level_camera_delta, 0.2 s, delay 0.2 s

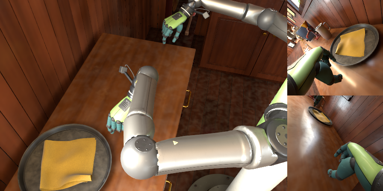R 122 782 981, -21 97 -14, -81 -25 -52, 29, tips 15 17 124, 15 78 125, 6 43 75, -10 40 66, -21 39 60. L -93 783 492, -10 99 -11, 72 15 68, 30, tips 15 -16 124, 15 -77 125, 6 -43 74, -10 -40 66, -21 -40 59. Camera 927, 0 78 63, 100 0 0

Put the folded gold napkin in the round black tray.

done
